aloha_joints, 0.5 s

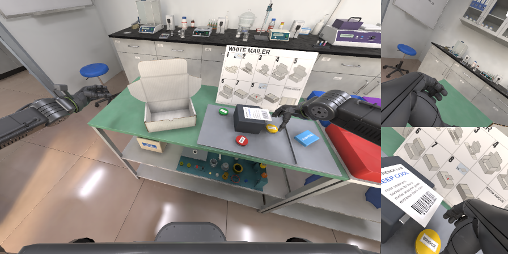R joints 99 80 -104 107 68 -52 47, 526 -388 867, 2 10 -99, 99 -16 1, 74, tips 13 -4 105, 18 83 106, 3 83 105, -11 84 102, -23 82 89. L joints 85 81 -94 101 38 -8 131, 611 362 968, 59 -75 -29, -79 -62 2, 53, tips 13 -6 104, 18 -72 105, 3 -72 105, -10 -72 102, -22 -71 93. Torso joints 606. Base. Head 0 48. Camera 131 0 1274, 67 0 -75, 0 -100 0
[1.476, 1.411, -1.636, 1.758, 0.660, -0.143, 2.287, 0.66, 0.013, -0.006, 0.104, 0.018, -0.072, 0.105, 0.003, -0.072, 0.105, -0.010, -0.072, 0.102, -0.022, -0.071, 0.093, 1.720, 1.399, -1.814, 1.872, 1.186, -0.907, 0.813, 0.92, 0.013, -0.004, 0.105, 0.018, 0.083, 0.106, 0.003, 0.083, 0.105, -0.011, 0.084, 0.102, -0.023, 0.082, 0.089, 0.606, 0.000, 0.000, 0.000, -0.001, 0.839]

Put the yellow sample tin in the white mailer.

[1.476, 1.411, -1.637, 1.757, 0.661, -0.143, 2.287, 0.65, 0.013, -0.006, 0.104, 0.018, -0.072, 0.105, 0.003, -0.072, 0.105, -0.010, -0.073, 0.102, -0.022, -0.071, 0.093, 1.664, 1.387, -1.836, 1.854, 1.136, -0.840, 0.846, 0.88, 0.013, -0.001, 0.105, 0.018, 0.083, 0.106, 0.003, 0.082, 0.105, -0.011, 0.082, 0.102, -0.023, 0.082, 0.089, 0.606, 0.000, 0.000, 0.000, -0.003, 0.839]
